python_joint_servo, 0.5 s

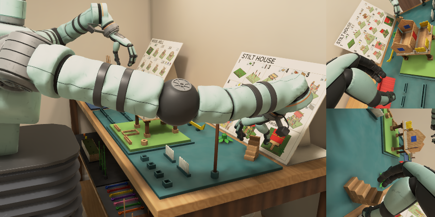R joints 70 47 -38 41 144 -108 -95, 637 -276 66, 41 26 -88, -53 85 0, 54, tips 13 6 104, 18 73 105, 3 72 105. L joints 55 82 -18 132 116 -90 53, 419 208 227, 0 -1 -100, -78 62 0, 30, tips 13 -18 105, 18 -61 105, 4 -61 106. Torso joints 204. Base. Camera 77 -902 388, 40 87 -28, 91 -41 0
right.servo_j([1.227, 0.818, -0.658, 0.724, 2.511, -1.887, -1.651])
right.gripper.move(0.054)
right.move_thumb(0.013, 0.006, 0.104)
right.move_index(0.018, 0.073, 0.105)
right.move_middle(0.003, 0.072, 0.105)
left.servo_j([0.961, 1.425, -0.309, 2.312, 2.025, -1.570, 0.924])
left.gripper.move(0.030)
left.move_thumb(0.013, -0.018, 0.105)
left.move_index(0.018, -0.061, 0.105)
left.move_middle(0.004, -0.061, 0.106)
torso.move(0.204)
base.move(0.000, 0.000, 0.000)

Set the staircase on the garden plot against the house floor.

right.servo_j([1.208, 0.781, -0.651, 0.672, 2.472, -1.860, -1.714])
right.move_middle(0.003, 0.072, 0.106)
left.servo_j([0.960, 1.425, -0.309, 2.312, 2.025, -1.570, 0.923])
